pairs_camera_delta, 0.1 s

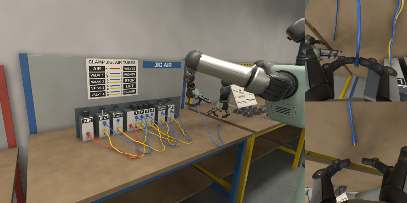R 550 128 1439, 2 87 49, -92 -18 35, 24, tips 0 -22 129, 23 102 129, 0 20 131, -23 102 129. L 314 32 1305, 29 83 47, -96 28 9, 6, tips 0 15 127, 23 -103 129, 0 -9 130, -23 -104 128. Base. Camera 527, 4 -97 -25

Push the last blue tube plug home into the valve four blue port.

R: position x=-1 y=+7 z=-2 rotation rx=+0.0 ry=-0.5 rz=-0.2 grip=-1 thumb thumb_x=+0 thumb_y=+0 thumb_z=+0 index index_x=+0 index_y=+0 index_z=+0 middle middle_x=+0 middle_y=+0 middle_z=+0 ring ring_x=+0 ring_y=+0 ring_z=+0 | L: position x=+0 y=+0 z=+0 grip=-6 thumb thumb_x=+0 thumb_y=-17 thumb_z=-11 index index_x=+0 index_y=-2 index_z=-2 middle middle_x=+0 middle_y=+27 middle_z=-22 ring ring_x=+0 ring_y=+0 ring_z=+0 | base forward=+0 left=+0 turn_left=+0.0
